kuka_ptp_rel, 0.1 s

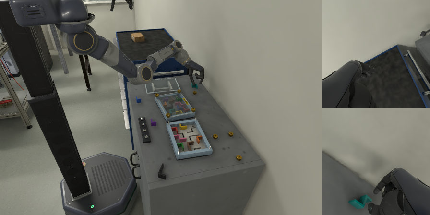R joints -7 50 -29 46 -21 -76 52, 670 -135 41, -1 -28 -96, 91 -41 11, 11, tips 15 28 125, 15 65 125, 6 43 74, -10 40 66, -21 39 60. L joints 80 94 -46 114 90 -98 34, 398 311 383, 0 0 -100, -100 0 0, 96, tips 15 12 123, 21 -106 124, 4 -106 125, -13 -107 122, -28 -104 102. Torso joints 690. Base. Camera 17 -979 643, 36 72 -60, 90 -45 0

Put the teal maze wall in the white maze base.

R: PTP_REL {A1 -0.14, A2 -0.12, A3 -0.03, A4 -0.53, A5 -0.13, A6 0.48, A7 0.40}
R: GRIP(10.9)
